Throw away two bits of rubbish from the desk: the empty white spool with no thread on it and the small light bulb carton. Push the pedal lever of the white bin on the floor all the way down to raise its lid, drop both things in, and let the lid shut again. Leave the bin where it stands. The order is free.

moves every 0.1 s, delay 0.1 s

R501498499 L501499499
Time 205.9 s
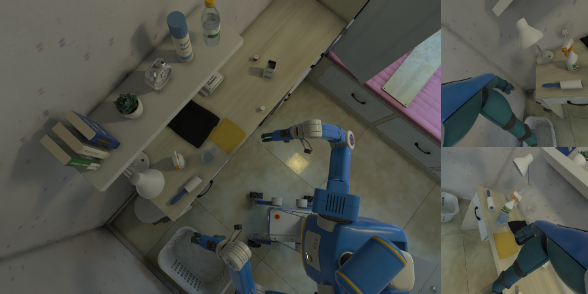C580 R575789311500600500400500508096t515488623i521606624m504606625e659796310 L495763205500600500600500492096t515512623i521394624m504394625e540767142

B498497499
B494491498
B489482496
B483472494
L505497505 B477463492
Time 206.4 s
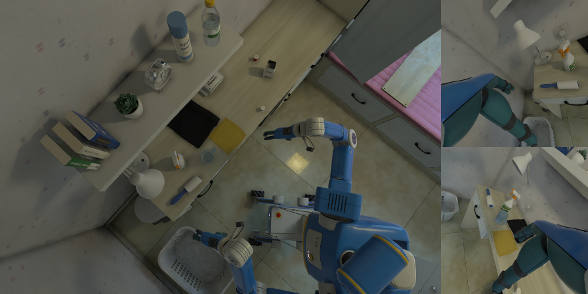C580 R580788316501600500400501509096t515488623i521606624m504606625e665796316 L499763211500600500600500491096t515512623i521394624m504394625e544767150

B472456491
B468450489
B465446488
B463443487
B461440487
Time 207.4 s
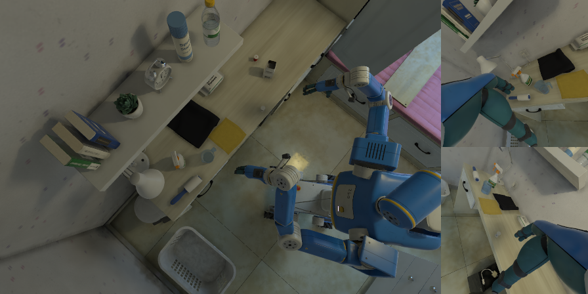C580 R633789374500600499401500517096t515488623i521606624m504606625e717796364 L544763276500600499599500483096t515512623i521394624m504394625e583767208

B478465492
B484475494
B490484496
B495493498
hold
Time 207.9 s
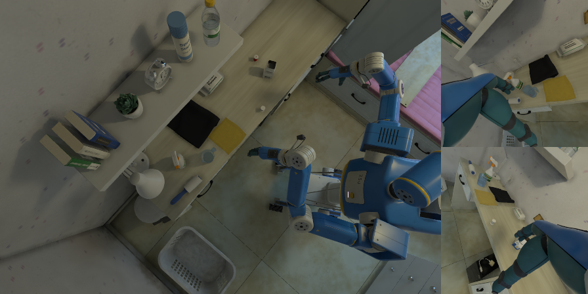C580 R646789386500600499402500519096t515488623i521606624m504606625e729795375 L555763290500600499598500481096t515512623i521394624m504394625e591767220

L499499495
hold
hold
hold
hold
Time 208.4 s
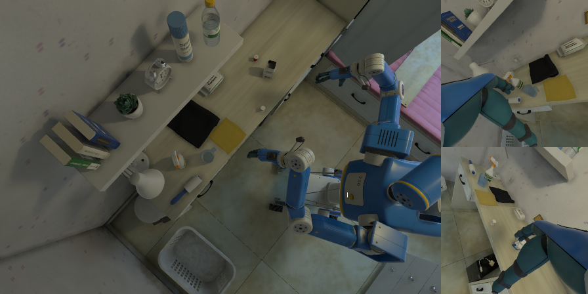C580 R646789385500600500402500519096t515488623i521606624m504606625e729796374 L554763288500600500598500481096t515512623i521394624m504394625e592767220

hold
hold
hold
hold
R484510496t500505501i500495501m500494500
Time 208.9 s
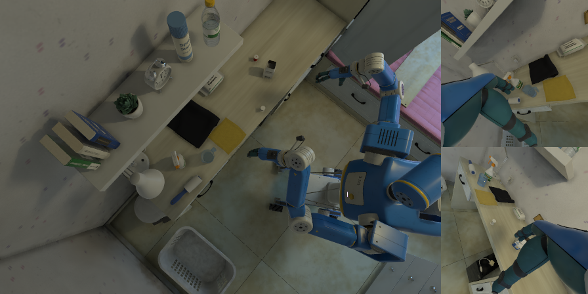C580 R646789385500600500402500519096t515488623i521606624m504606625e729796374 L554763289500600500598500481096t515512623i521394624m504394625e592767221

R467522493t500511501i500488501m500488500
R455529490t500512501i500486501m500488500
R454528490t500511500i500490500m500489500
R454527491t500510501i500495501m500497500
R454527491t500504500i500498500m500496500
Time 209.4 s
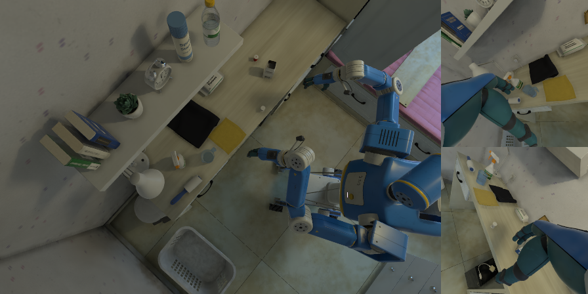C580 R626802382501600500402501519072t515503625i521590626m504592625e722792378 L554763289500600500598500481096t515512623i521394624m504394625e592767221

R454526491t500513500i500492500m500495500
R454525491t500499499i500500499m500498500
R453525492t500508500i500496500m500496500
R452524492t500494500i500504500m500501500
R452524491
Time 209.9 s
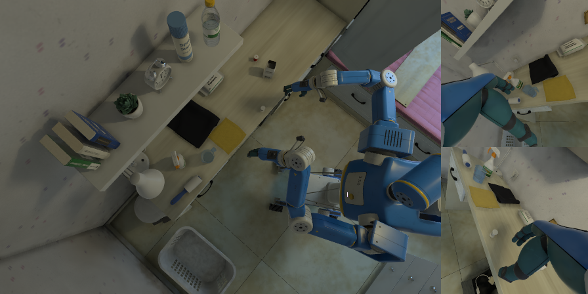C580 R603816378501600500402501519061t515511625i521586626m504587625e707784383 L554763289500600500598500481096t515512623i521394624m504394625e592767221

R452523491
R453524490
R453525490
R453525489
R456524489
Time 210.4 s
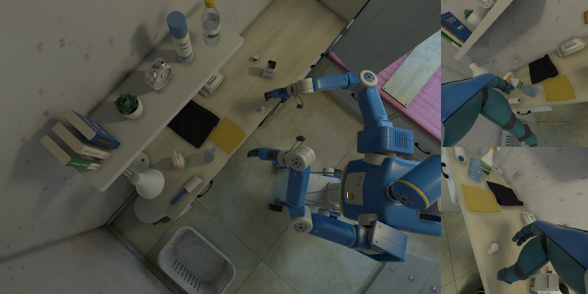C580 R580828374501600499402501519069t515505625i521589626m504589625e685792383 L554763289500600500598500481096t515512623i521394624m504394625e592767221

R471515491
R488505495
hold
hold
hold
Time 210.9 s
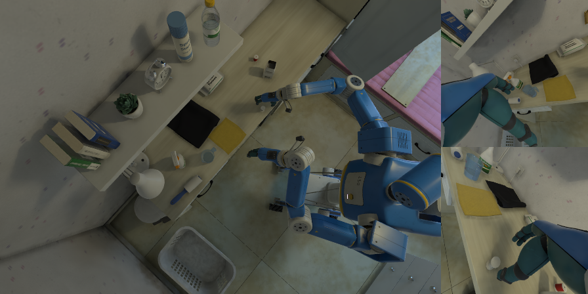C580 R572833372500600500402500519069t515505625i521589626m504589625e678796381 L554763289500600500598500481096t515512623i521394624m504394625e592767221

hold
hold
R501497499
hold
hold
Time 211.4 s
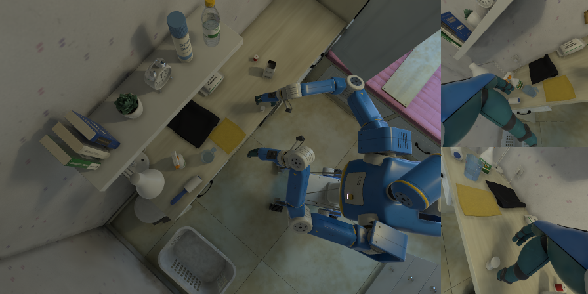C580 R572832373500600500402500519069t515505625i521589626m504589625e678796381 L554763289500600500598500481096t515512623i521394624m504394625e592767221

hold
hold
R501517498t500509500i500490500m500495500
R502534497
R503542497t500504500m500495500
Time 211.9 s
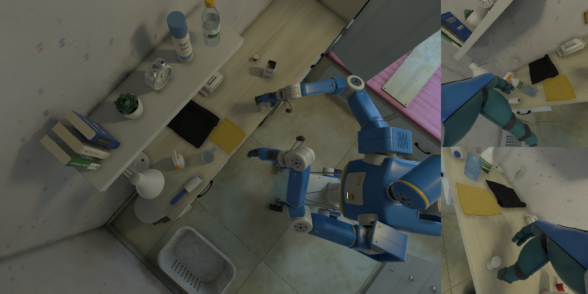C580 R572839372500600500402500519058t515511625i521582626m504586625e678799380 L554763289500600500598500481096t515512623i521394624m504394625e592767221

R502535498t500503500m500495500
R501528499t500502500m500495500
R501523499t500504500i500496500m500499500
R501513498t500501500i500500499m500498500
Rt500506499i500496499m500497499
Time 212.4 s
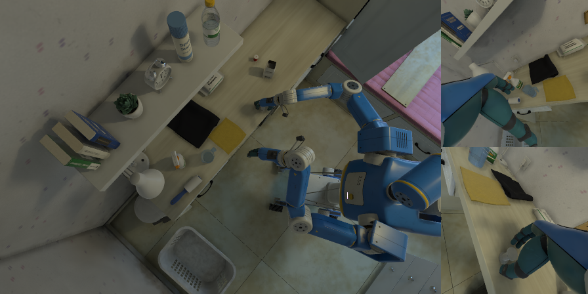C580 R573853372500600500402501519050t515515625i521577626m504581625e679805378 L554763289500600500598500481096t515512623i521394624m504394625e592767221

R501498499t500499500i500502500m500498500
Rt500499500
hold
hold
Rt500505500i500495500m500495500
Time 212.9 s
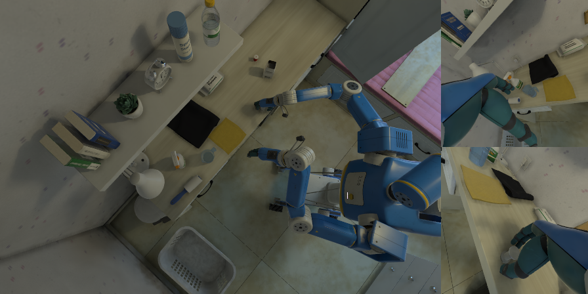C580 R573853372500600500402500519049t515515625i521579626m504579625e680806378 L554763289500600500598500481096t515512623i521394624m504394625e592767221

hold
Rt500505500i500495500m500495500
Rt500505500i500494500m500495500
Rt500504500i500494500m500495500
Rt500504500i500494500m500495500
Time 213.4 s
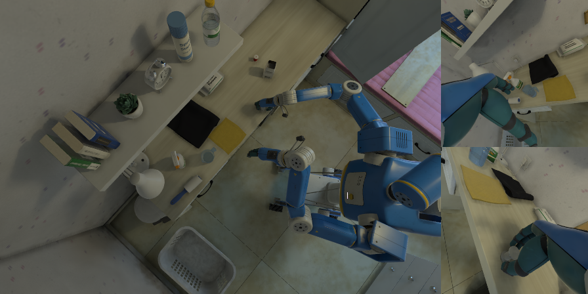C580 R573853372500600500402500519034t515522625i521571626m504571625e680806378 L554763289500600500598500481096t515512623i521394624m504394625e592767221

Rt500505500i500494500m500495500
Rt500505500i500494500m500495500
Rt500505500i500494500m500495500
Rt500505500i500494500m500495500
Rt500505500i500494500m500495500
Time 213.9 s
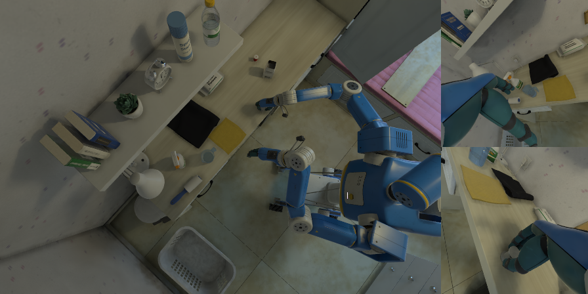C580 R573853372500600500402500519020t515528625i521562626m504564625e680805378 L554763289500600500598500481096t515512623i521394624m504394625e592767221

Rt500505500i500494500m500495500
Rt500506500m500495500
Rt500506500m500495500
Rt500504499i500496499m500499500
Rt500510496i500492497m500497498
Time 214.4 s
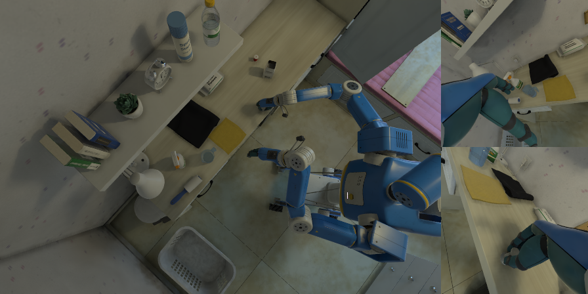C580 R573853372500600500402500519011t516532625i521557626m504559626e680805378 L554763289500600500598500481096t515512623i521394624m504394625e592767221

R501498499t501516494i499489496m500495497
R501491499t501517494i499489496m500494497
R501483499i499490496m500494497
R500473499t501516495i499490496m500493497
R501466499t501512496i499493497m501494497
